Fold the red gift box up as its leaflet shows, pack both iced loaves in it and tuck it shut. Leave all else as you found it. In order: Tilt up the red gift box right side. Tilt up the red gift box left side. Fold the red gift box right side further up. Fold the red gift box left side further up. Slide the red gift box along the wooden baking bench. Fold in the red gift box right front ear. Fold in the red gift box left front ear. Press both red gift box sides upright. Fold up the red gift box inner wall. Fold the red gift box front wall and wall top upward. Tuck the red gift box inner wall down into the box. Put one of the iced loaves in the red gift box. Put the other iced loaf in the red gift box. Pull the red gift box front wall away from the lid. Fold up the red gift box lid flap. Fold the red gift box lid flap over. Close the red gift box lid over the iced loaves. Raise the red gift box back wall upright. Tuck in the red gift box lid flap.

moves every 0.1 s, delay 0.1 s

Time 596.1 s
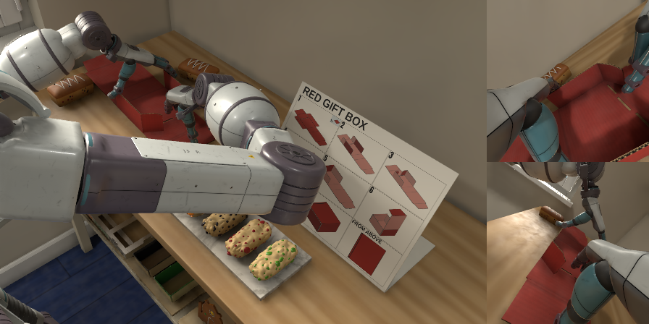C543 R456722530488598516441480578078t521492653i521627654m508554593e519650400 L423721573497600498421496439119t522545629i532335630m506337642e306691506

R516494481506500505500t500509499i500490500 L501508500501500497500
R516494482506500505500t500509500i500490500 L501507500498500495500
R513495484505500505500t500509500i500490500 L500507501495500493500t500495503
R507498491503500503500t501509495i500490497 L499507502495500492500
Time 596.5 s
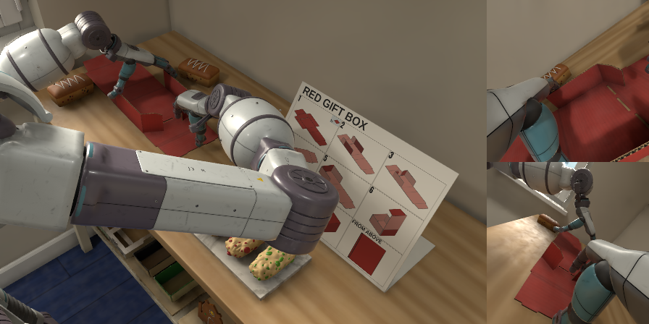C543 R463719523482595525442469576058t521506653i522613655m508554593e522652386 L423721573499600496421496439119t521545629i532335630m506336642e306691506

Rt501511487i500490492 L498506503496499493500
Rt502509485i501491487 L497506505497499494500t500495503
R500502502t501505489i501496492 L496507506497500495500
Rt501503493i501496492 L496506506498500495500m499500500
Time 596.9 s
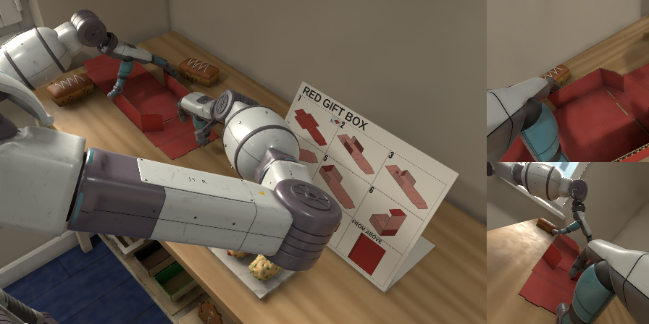C543 R465718520479594527443466575036t523520642i522598647m508554593e522653382 L423721573506599488421497439119t523544630i532335630m506337642e305691505

R501505500501500501500t498502496i501496493 L497506505499500496500t497496503
R502514499503500502500t500502497 L498506504499501496500t495497502
R502522498504500503500 L498506504
R502524499504500504500t502500499 L498506503500501496500t494497502
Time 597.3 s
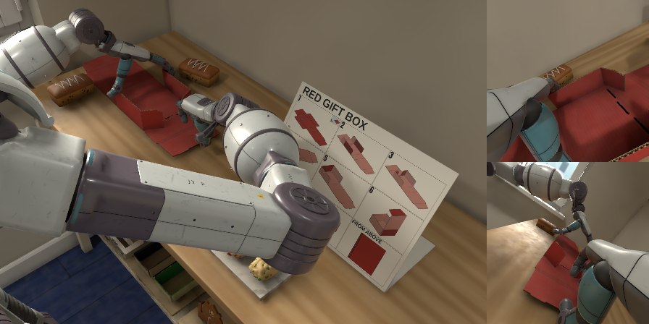C543 R465720520478593529443464574030t523523635i524593637m508554593e521656380 L422721574508598484421497438119t525544630i532335630m506336642e304691506

R501519500504500503500t501500500e490519494 Lt493497502
R500511501e495509497
Lt493496502
Lt493496502m501501500
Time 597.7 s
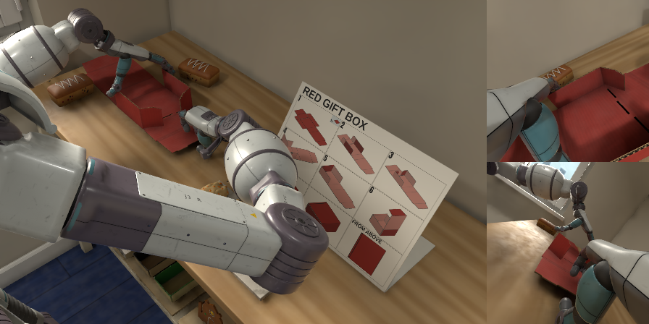C543 R465728520474591534445458572030t524523634i524593636m508554593e517664378 L422720574510598483421497438119t523545630i532335630m505336642e304691505

Lt493496502
hold
Lt494496502
L499507502
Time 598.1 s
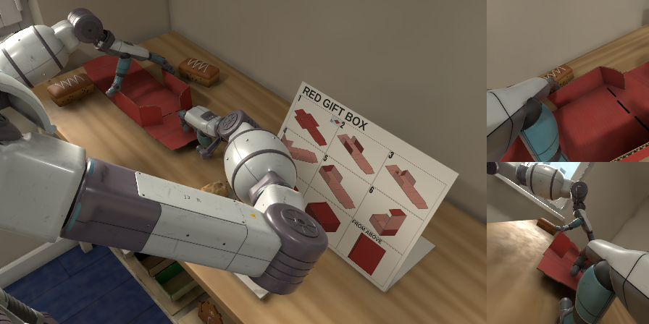C543 R465728520475591534445458572030t524523635i524593636m508554593e517664378 L422720574510598483422497438119t521545630i532335630m506337642e304691506

R499500502
hold
hold
Lm500499500
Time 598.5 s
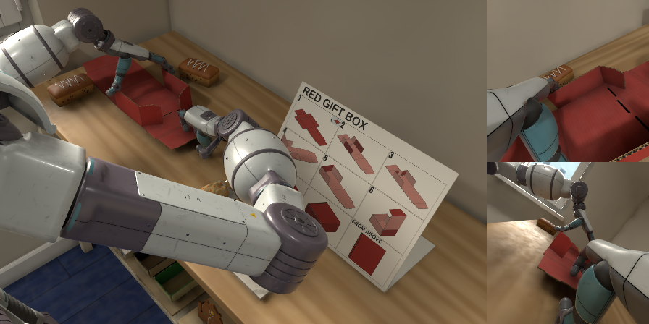C543 R465728520475591534445458572030t524523635i524593636m508554593e517664378 L422720575509598483422497438119t520545630i532335630m506337642e304691506

Lt497496503i498514509m500519507
R495502507499500500500 Lt500494504m500524507
R488503515498500499500 Lt501494505
R484502521 Lm500511503
R485501521 Lm500508502
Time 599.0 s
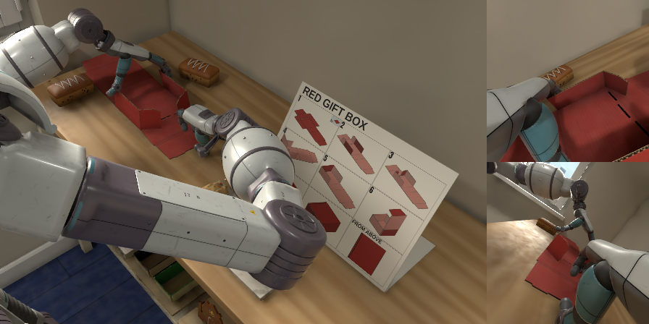C543 R463728522475591533445459572030t524523635i524593636m508554593e517664381 L422721575510598483421497438119t522544630i530348638m506351646e304691506

R490501513 L500507498503500500500i500501501
R497500505 L503507495506500502500t498500499
L505508493508501503500t498498501i500503501m499509502
L505508492508501503500t499496502i500503501
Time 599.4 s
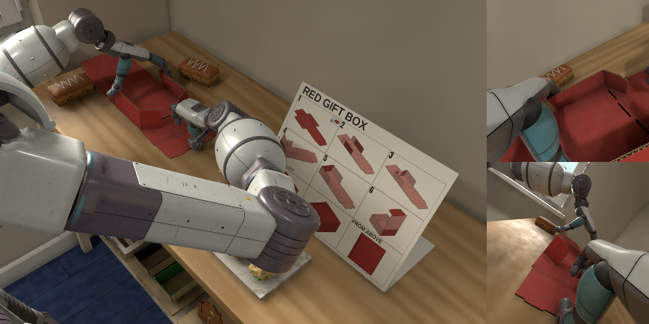C543 R459728528475591532445460573030t524523635i524593636m508554593e515664387 L422721575507599486421497439119t522545630i530349639m506351646e304691506

L505508493509500504500t500495504m500510503
R500501501 L505509494509500504500i500502501
L504508495508500502500t502494505i500503502m501510503
L503508496505499500500t502494505m501510503
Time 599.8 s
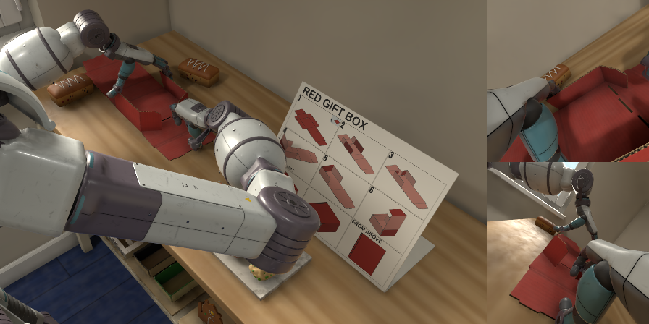C543 R458728528475591532445459573030t524523635i524593636m508554593e515664387 L423721573499600496421496439119t519545630i530351639m505352646e305691506

L502508497504499499500
hold
Lt504497502i501501500m501509502
hold
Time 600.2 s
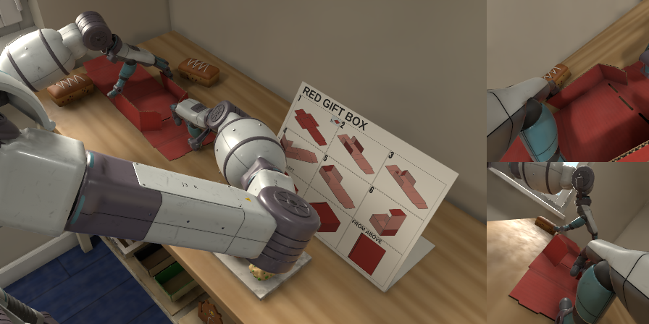C543 R459728528475591532445460573030t524523635i524593636m508554593e515664387 L423721573496600499421496439119t517544630i529351640m505352646e306691506

hold
Rt499499500 L502508498t504496504i500501501
R501497500 Lt504495504m501508502
R502489498e506491498 L501508499501499497500t504495504i500499499m501503498
R505483495e509487494 L501508500500499496500t504494505i500496498m501495494
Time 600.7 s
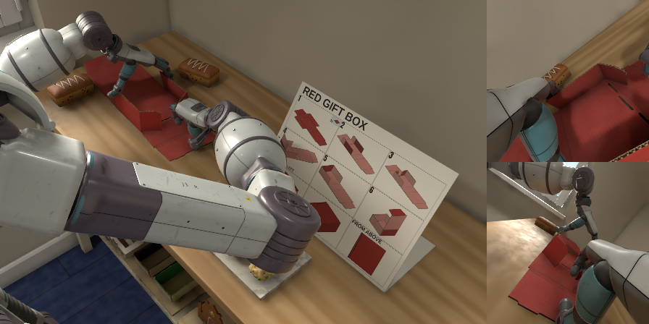C543 R459727528476591532445460573031t524522635i524593636m508554593e515664387 L423721573496600499421496439119t517545630i529351640m505352646e306691506

R510483488t500501500e510488486 L500508501i500495497m501494492
R514489482e508492480 L499508501t504492506m500494493
R513497483e505497481 L500508501500500496500t502498501i500502501m500504502
R510505490e501502487 L501508501499500495500t500497502i500506503m500507505
